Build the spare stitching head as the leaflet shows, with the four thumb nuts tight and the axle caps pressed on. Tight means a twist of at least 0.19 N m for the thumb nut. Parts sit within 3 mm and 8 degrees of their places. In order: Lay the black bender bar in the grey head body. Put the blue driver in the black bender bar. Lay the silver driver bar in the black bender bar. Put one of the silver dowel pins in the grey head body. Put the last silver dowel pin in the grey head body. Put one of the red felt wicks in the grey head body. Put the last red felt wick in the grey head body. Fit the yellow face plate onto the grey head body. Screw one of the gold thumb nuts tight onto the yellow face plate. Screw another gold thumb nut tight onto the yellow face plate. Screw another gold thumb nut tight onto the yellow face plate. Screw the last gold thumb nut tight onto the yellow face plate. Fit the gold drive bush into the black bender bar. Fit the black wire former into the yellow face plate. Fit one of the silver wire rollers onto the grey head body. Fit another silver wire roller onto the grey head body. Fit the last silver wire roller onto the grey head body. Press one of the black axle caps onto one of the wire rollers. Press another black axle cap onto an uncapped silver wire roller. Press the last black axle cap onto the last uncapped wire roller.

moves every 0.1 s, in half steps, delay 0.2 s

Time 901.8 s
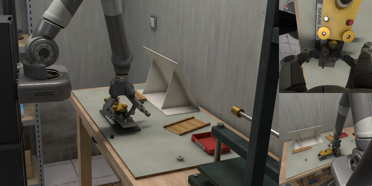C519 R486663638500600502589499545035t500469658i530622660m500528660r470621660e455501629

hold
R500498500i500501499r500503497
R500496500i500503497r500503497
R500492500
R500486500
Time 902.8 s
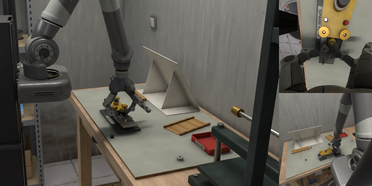C519 R486658638500600502590499545035t500469658i530622659m500528660r470620661e451498628

hold
Rr500503497
R500494500r500503497
R500488500r500506494
R502478494r500507494
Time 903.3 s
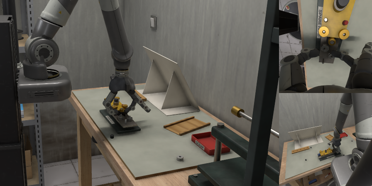C519 R487657638500600502589499545035t500469658i530622659m500528660r470618663e449498627

R508468481500498500500
R515470461500496500500r500505496
R526484441500494500500r500502498
R534496428500492500500r500501499
R537500424500490500500
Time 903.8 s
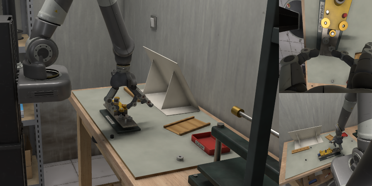C519 R490651630501600502588498547035t500469658i530622659m500528660r470624658e445494621

R537500430500488500500
R539502441498484499500
R540502450498480499500
R540502455498476499500
R538504458498476499500
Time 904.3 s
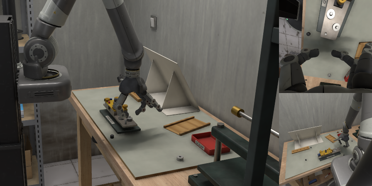C519 R501651613501600502580498560035t500469658i530622659m500528660r470624657e451496611

R538504458498476499500
R539502460500476500500
R542502459500476500500
R541504458498478499500
R539502460498478499500
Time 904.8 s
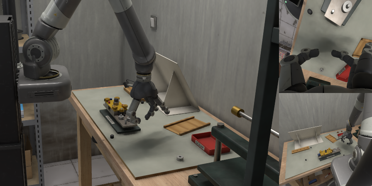C519 R512652602500600502563498577035t500469658i530622659m500528660r470624657e457500603

R538502461500476500500
R538502458500476500500
R539502457498476499500
R539504460498476499500
R539502460500478500500
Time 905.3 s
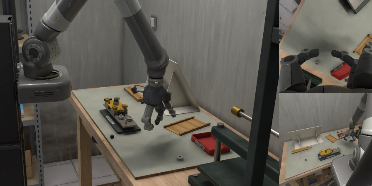C519 R523653590500600501544499590035t500469658i530622659m500528660r470624657e463505595

R539502460500478500500
R541506458500478497500
R541514454500478497500
R540526453500484500500
R538542451
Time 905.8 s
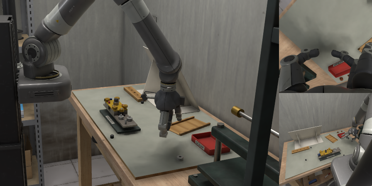C519 R534654581500600501525499597035t500469658i530622659m500528660r470624657e467510589

R534550453498498499500
R530546462
R522534472
R514522483
R506510492
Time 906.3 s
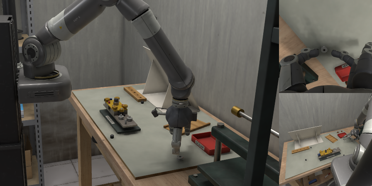C519 R544666568499600501519499598035t500469658i530622659m500528660r470624657e477524579

hold
R498500499
hold
R500500500
R502502501
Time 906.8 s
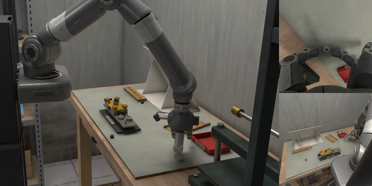C519 R544668567500600501519499598035t500469658i530622659m500528660r470624657e478525578

R503504502
R505506504
R505506504
R503506502
R503508502
R503508502
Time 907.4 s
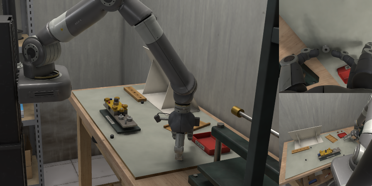C519 R545669567500600501519499598035t500469658i530622659m500528660r470624657e479526579

R503508502
R502510501
R500512500
R500510500
R500508500
